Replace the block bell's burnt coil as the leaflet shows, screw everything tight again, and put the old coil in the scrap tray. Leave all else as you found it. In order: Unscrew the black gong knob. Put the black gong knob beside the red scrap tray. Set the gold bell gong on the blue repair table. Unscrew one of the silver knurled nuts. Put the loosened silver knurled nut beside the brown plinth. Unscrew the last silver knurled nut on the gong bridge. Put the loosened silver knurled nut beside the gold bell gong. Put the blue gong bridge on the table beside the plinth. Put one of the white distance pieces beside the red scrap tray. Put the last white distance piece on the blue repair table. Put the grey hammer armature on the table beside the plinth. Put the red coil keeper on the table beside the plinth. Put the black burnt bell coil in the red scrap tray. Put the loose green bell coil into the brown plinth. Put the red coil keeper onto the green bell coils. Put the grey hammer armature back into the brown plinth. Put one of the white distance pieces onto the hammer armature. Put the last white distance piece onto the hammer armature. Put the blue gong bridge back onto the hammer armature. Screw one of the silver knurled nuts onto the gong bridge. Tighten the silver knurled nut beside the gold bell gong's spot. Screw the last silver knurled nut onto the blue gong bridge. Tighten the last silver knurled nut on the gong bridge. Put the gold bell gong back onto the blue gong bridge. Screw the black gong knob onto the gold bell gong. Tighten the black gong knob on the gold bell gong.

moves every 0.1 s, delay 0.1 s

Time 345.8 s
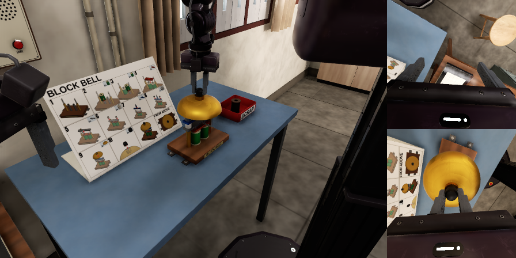C534 R505588434500600500592500460025e542493493 L446559300500600500471500404110e509456273

R502500501500555499500
R502500501500555500500e500505500
R501500501500555500500e496496497
R502500501500555500500
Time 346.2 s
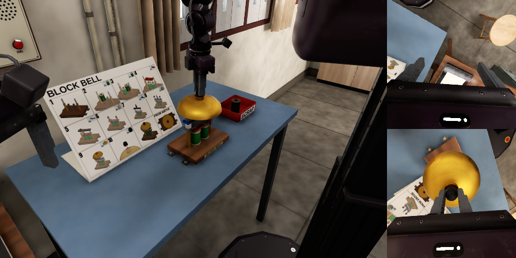C534 R505588435500600500532500405025e541493493 L446559300500600500471500404110e509456273

R502500501500552500515e500504500
R502500501500537500511
R502500501500520500500
hold
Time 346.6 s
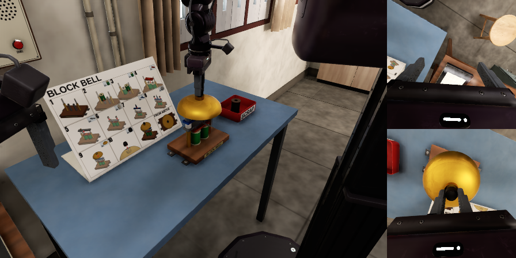C534 R505588435500600500468500405027e541494493 L446559300500600500471500404110e509457273

R501500500500502500500
R501500500
hold
hold
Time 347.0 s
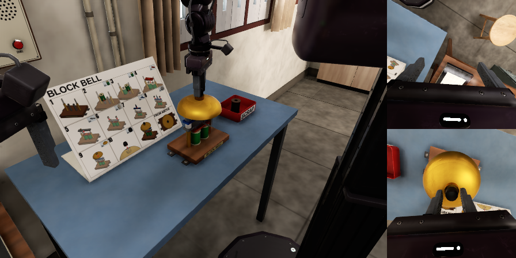C534 R505589435500600501464501407036e541494493 L446559300500600500471500404110e509457273

hold
R502499500499476500500
R502499500499452500500e497493497
R501500501500444500500
R501500501500444501500e495491497
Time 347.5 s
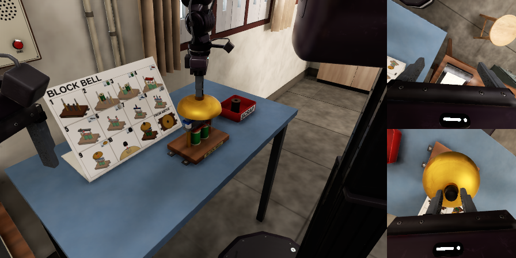C534 R505588434500600500499500400036e541493493 L446559300500600500471500404110e509456273

R502500501500444500500
R501499501500444500500
R501499500500443500500e495491496
R502499500500443500500
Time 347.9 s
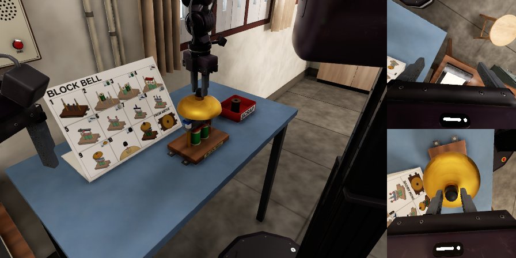C534 R505589434500600500575500434036e540489492 L446559300500600500471500404110e509456273

R501500500500444500500e496489497
R501500501500444500500
R501499501500444500500
R502499501499444500500e497489496
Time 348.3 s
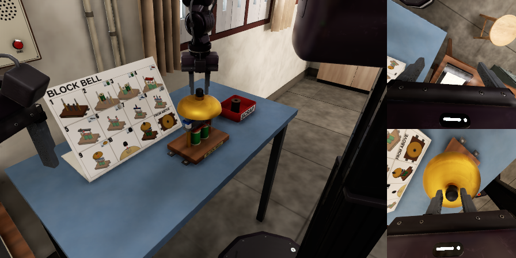C534 R505589434500600500599500514036e538485490 L446559300500600500471500404110e509457273

R501499501499444501500
R502499501500444501500
R502500500500443500500
R501499500500444500500e498497498
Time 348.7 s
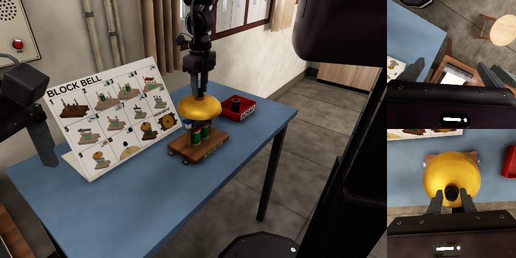C534 R505588435500600500554500584036e537480489 L446559300500600500471500404110e509456273

R501499501500444500500
R502500501500444500500e500503501
R501500501500444500500
R501500501500444500500e498499498
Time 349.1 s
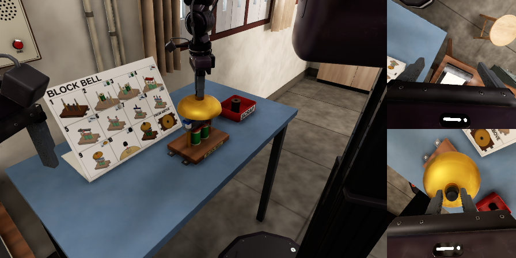C534 R505588434500600500472500596036e537479488 L446559300500600500471500404110e509456273

R501499500500443500500e500502501
R502499500499444500500
R502499501499444500500e501500501
R502500501500444500480
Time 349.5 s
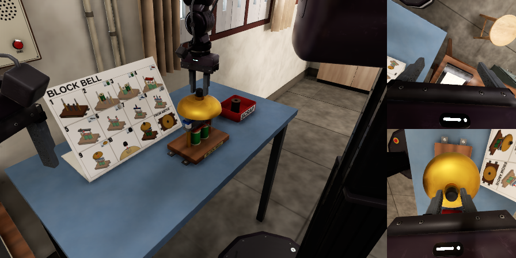C534 R505588434500600500409500541036e537479488 L446559300500600500471500404110e509456273

R501500501500444500500
R501499500500448500500
R501499500500467500500
R501499500500492500500
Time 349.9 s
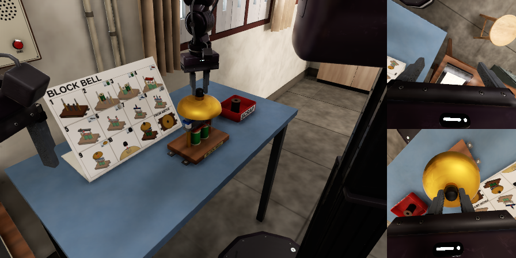C534 R505588435500600500408501460026e536477487 L446559300500600500471500404110e509457273

R501499500500522500500
R501500500500545501500
R501500500500554501500
R501500500500555500500
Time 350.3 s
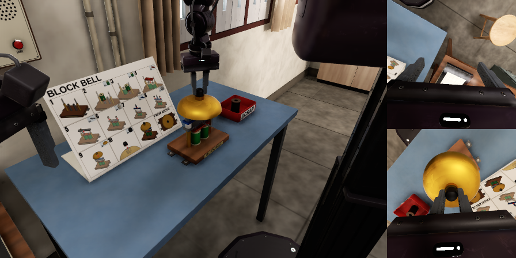C534 R505588435500600500401500484025e537479488 L446559300500600500471500404110e509457273

R501500501500556501500
R501500501500556501500e503509504
R502500501500555500500
R502500501500555500500
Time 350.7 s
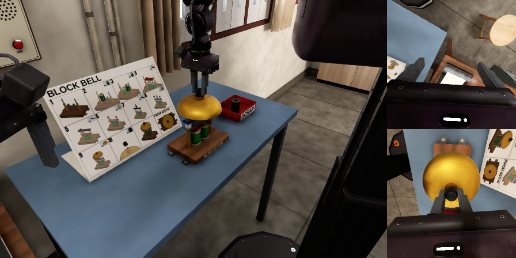C534 R505588435500600500422500563025e538484490 L446559300500600500471500404110e509456273

R502500501500555500500
R502500501500555500500
R501500500500555500500e500507500 Le497500503
R501500500500555500500
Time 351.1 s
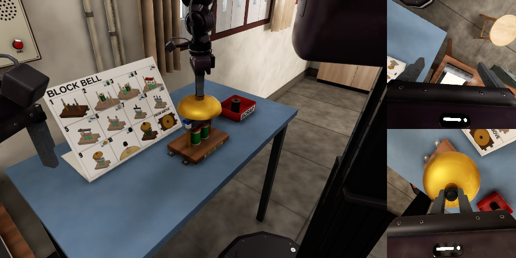C534 R505589435500600500495500600025e540489492 L446559300500600500471500404110e509456273

R502500500501555500500
R502500500500555500500
R502500500500556500500e501506501
R502500500500555500500
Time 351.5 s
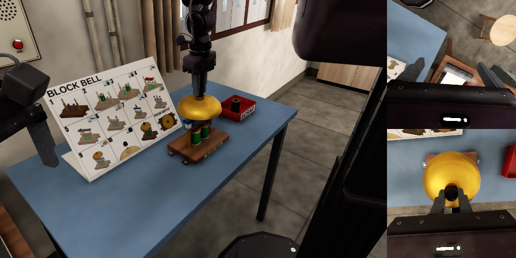C534 R505589435500600500571500570025e541492493 L446559300500600500471500404110e509456273

R501500500500555500500e498500499
R501500500500555500500e497499498
R501500500500555500500
R501500500500555500500e499501500
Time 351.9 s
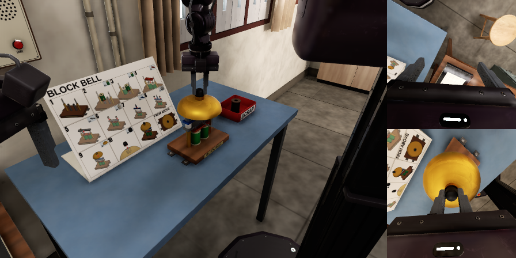C534 R505589435500600500600500494025e541493493 L446559300500600500471500404110e509456273

R501500500500555500500e497494499
R501500500500555500500
R501500500500555500500
R501500500500556500500e498500499
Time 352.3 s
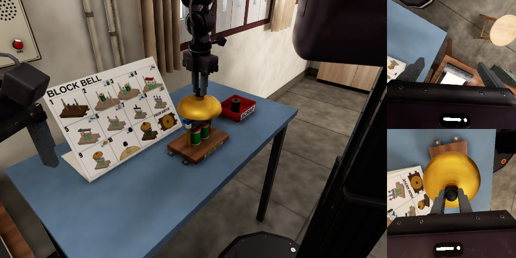C534 R505589435500600500562500422025e541493493 L446559300500600500471500404110e509456273

R501500500500556500500e497494499
R501500500500552500514
R501500500500537500511
R501500501500519500500
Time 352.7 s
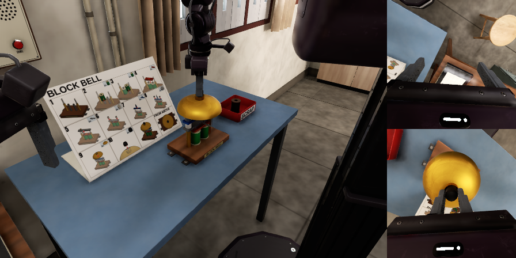C534 R505589435500600500485500401025e541493493 L446559300500600500471500404110e509457273

R501500501500508500500
hold
hold
hold
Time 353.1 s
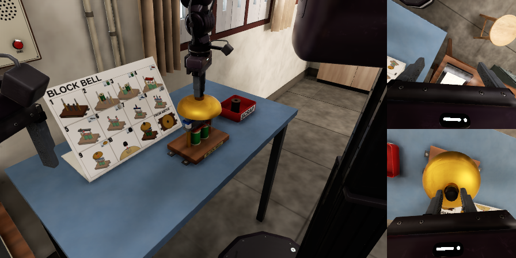C534 R505589435500600500467500406036e541494493 L446559300500600500471500404110e509457273

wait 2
R501500500500476500500
R501500500500452500500e496491498
R501499500500444500500
R502499501500444500500
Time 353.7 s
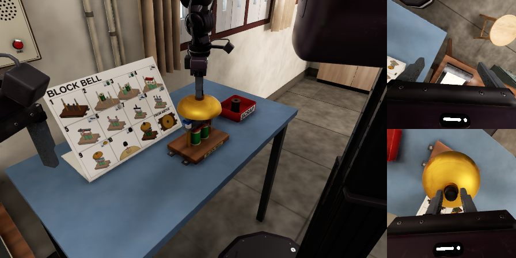C534 R505589434500600500502500400036e541493492 L446559300500600500471500404110e509456273

R502500501499445500500e497492498
R501499501500444500500
R501499500500444500500
R502500500500444500500e497490498
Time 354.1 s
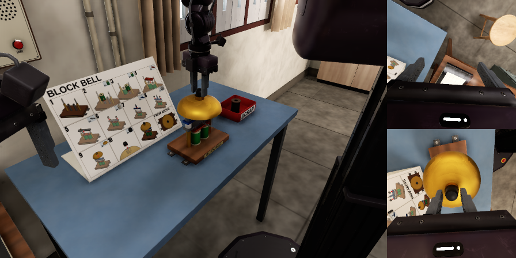C534 R505589434500600500577500436036e540489492 L446559300500600500471500404110e509456273

R501499501500444500500
R502499501500444500500
R502499501499444500500e497489496
R502500501500444500500
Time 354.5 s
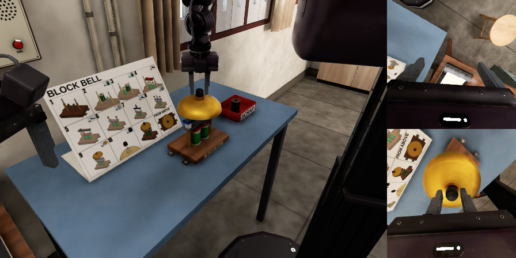C534 R505589434500600500599500516036e538485491 L446559300500600500471500404110e509456273

R501500500500444501500
R501500500500444500500e496489496
R502500501500444500500
R501499501500444500500e499499499
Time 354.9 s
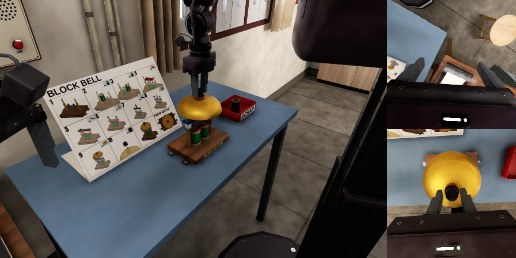C534 R505589434500600500553500585036e537480488 L446559300500600500471500404110e509456273

R501499501499445500500
R502500501499444500500e500503500
R502500501500444500500
R501500501500444500500e499499500
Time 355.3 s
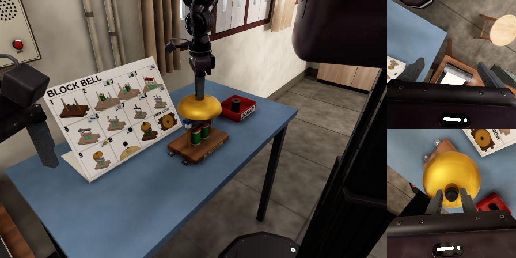C534 R505589434500600500471500596036e537480488 L446559300500600500471500404110e509456273

R500499501500444500500e500503501
R501499501500444500500
R501499500500444500500e500501501
R501499500499444500480
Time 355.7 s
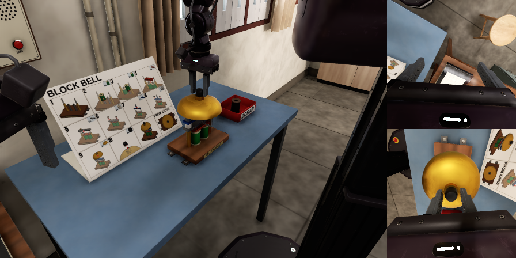C534 R505589435501600500409500541036e537479488 L446559300500600500471500404110e509456273

R502500501499444500500
R501500501500448501500
R501500500500468500500
R502499500500493500500
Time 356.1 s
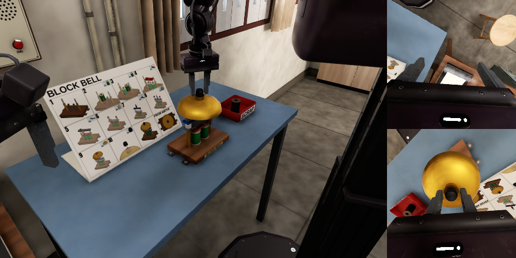C534 R505589435500600500408500460036e536478487 L446559300500600500471500404110e509456273

R501499501500522500500
R501499500500544500500
R501499500500554501500
R501499500500556501500
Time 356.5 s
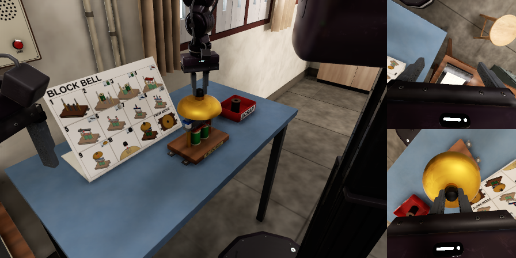C534 R505589435501600500401501484025e537479488 L446559300500600500471500404110e509456273

R501499500500555500500e501509502
R501499500500555500500
R501499500500555500500
R501500500500555500500
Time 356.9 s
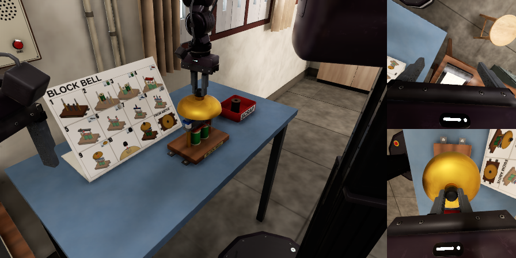C534 R505589435500600500422500563025e538484490 L446559300500600500471500404110e509456273

R501500500500555500500e500508500
R501500500500555500500
R500500500500555500500
R501500500500556500500
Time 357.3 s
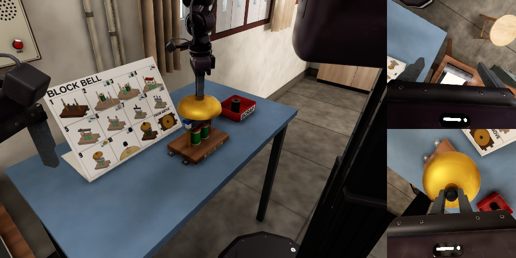C534 R505589435500600500495500600025e540488492 L446559300500600500471500404110e509457273

R501500500500555500500
R501500500500555500500e500506500
R501500500500555500500
R501499500500555500500
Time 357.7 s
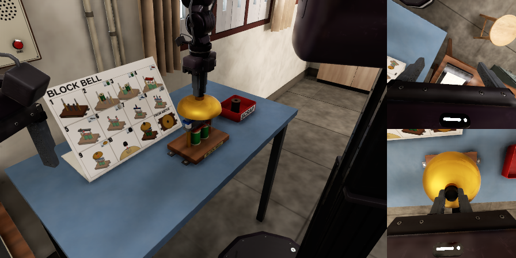C534 R505589435500600500571500570025e541492493 L446559300500600500471500404110e509457273

R501499500500555500500e498501498
R501499500500555500500e497497498
R501499500500556500500
R501499500500556500500e499503499
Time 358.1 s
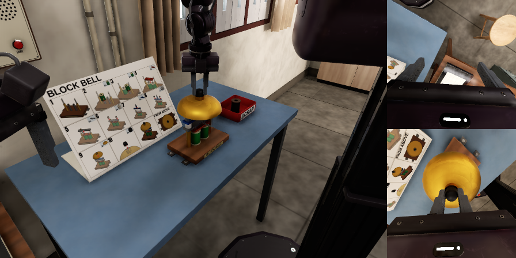C534 R505589435500600500600500494025e541493493 L446559300500600500471500404110e509456273

R501499500500555500500e496495497
R501499500500555500500
R501499500500555500500e500504500
R501499500500555500500e498498499
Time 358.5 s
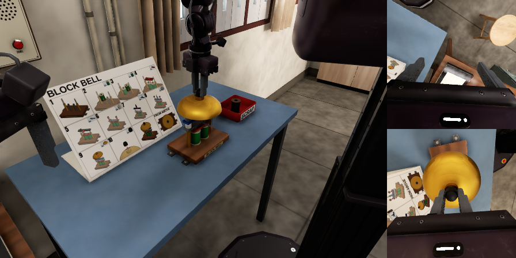C534 R505589435500600500562500421025e541494493 L446559300500600500471500404110e509456273

R501499500500555500500e498495500
R501499500500552500514
R501499500500537500511
R500499500500520500500
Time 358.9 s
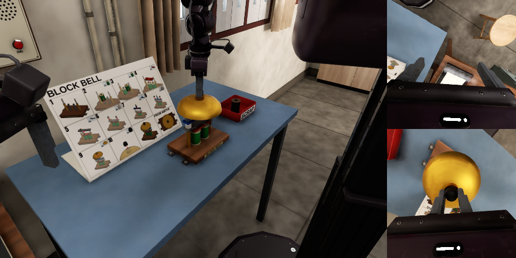C534 R505589435500600500485500401025e541494493 L446559300500600500471500404110e509457273

R500499500500508500500
hold
R502500501
hold
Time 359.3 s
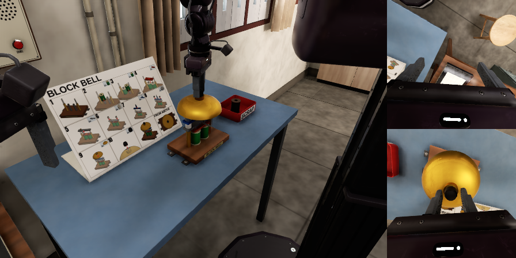C534 R504589434500600500467500406036e541495493 L446559300500600500471500404110e509457273

hold
hold
hold
hold
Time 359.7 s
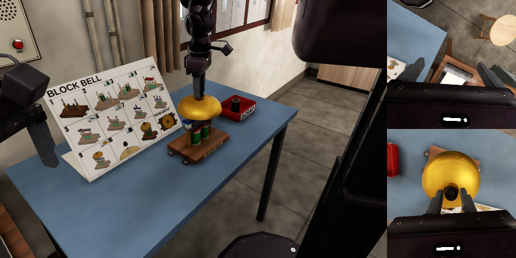C534 R505589435500600500467500406036e541495493 L446559300500600500471500404110e509457273

R502499500500476500500e498495499
R502499500500452500500
R502500500499445500500e497490498
R502500501500444500500
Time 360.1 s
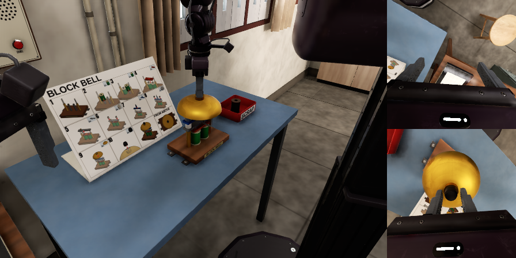C534 R505589434500600500512500401036e541493493 L446559300500600500471500404110e509456273

R502499501500444500500
R502499501500444500500
R502500501500444500500e497491498
R501500501500444500500
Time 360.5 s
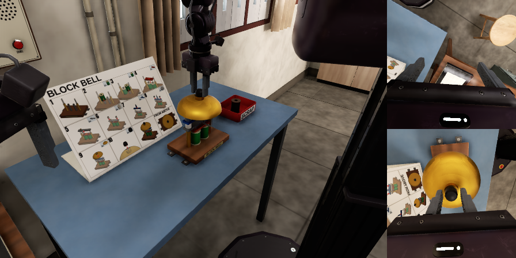C534 R505589434500600500583500444036e540490492 L446559300500600500471500404110e509457273

R501499500500444500500e496488497
R501499501500444500500
R501500501500444500500
R502500501500444500500e497490497
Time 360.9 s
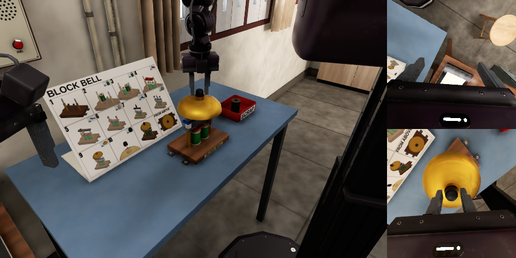C534 R505589435500600500597500526036e538485490 L446559300500600500471500404110e509456273

R502499500499444500500
R502499500500444500500e495488494
R501499500500445500500
R501499501500444500500e499499499
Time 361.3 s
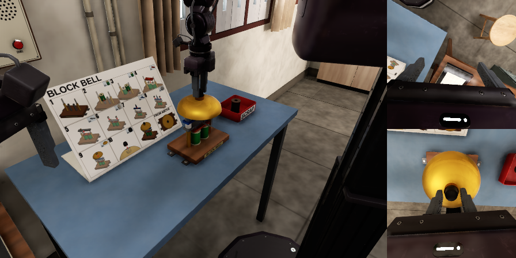C534 R505589434500600500544499590036e537480489 L446559300500600500471500404110e509456273

R501499501499444500500
R502500501499444500500e500501500
R501500501500444501500e499501499
R502500500500445500500
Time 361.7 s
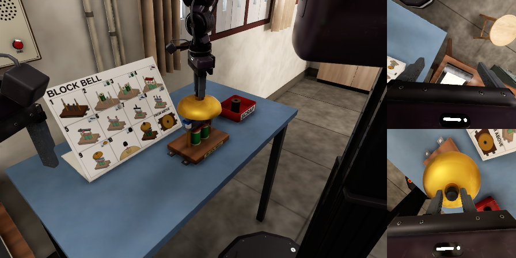C534 R505589435500600500461500592036e537479488 L446559300500600500471500404110e509456273

R502499500500444500500e499502499
R501499501500444500500
R501500501500444500500e500503501
R501499501500444500480
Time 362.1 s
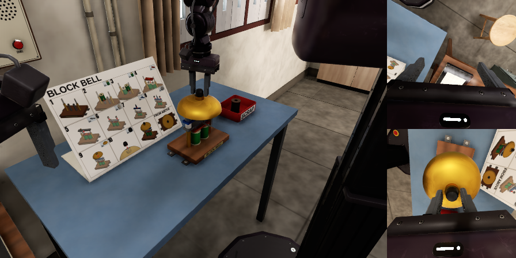C534 R505589434500600500405500531036e537479488 L446559300500600500471500404110e509457273

R502500501500444500500
R502499501499448500500
R502499501499468500500
R502500501500493500500
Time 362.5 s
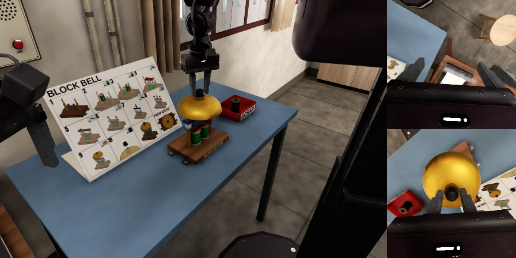C534 R505589435500600500411500455030e536477487 L446559300500600500471500404110e509456273

R502500500500522500500
R502500500500545500500
R502500500500555500500
R502500500500558500500
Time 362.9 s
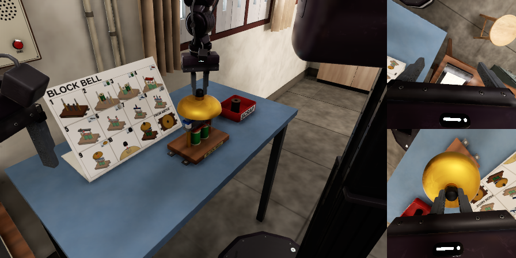C534 R505589435500600500400500495025e537479488 L446559300500600500471500404110e509456273

R502500501500558500500
R502500501500557500500
R502500501500556500500e502509503
R502500500500557500500
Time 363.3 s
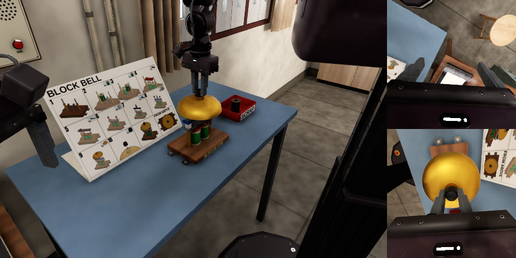C534 R505589435500600500432500574025e539485491 L446559300500600500471500404110e509457273

R502500500500557500500
R502500500500557500500e501509501 Le498500503
R502500500500557500500
R502500500500557500500
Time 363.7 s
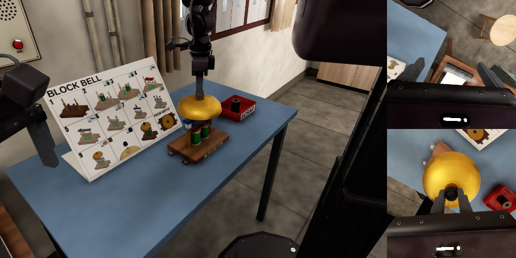C534 R505589435500600500513500599025e540489492 L446559300500600500471500404110e509456273

R502500500500557500500e501509501
R502500500500556500500
R502500500500556500500
R502500500500557500500e500504500
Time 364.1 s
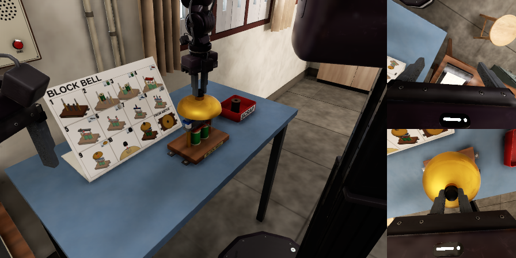C534 R505589435500600500583500555025e541493493 L446559300500600500471500404110e509456274

R502500500500557500500e497496498
R502500500500557500500
R502500500500558500500e500504500
R502500501500558500500e498497499
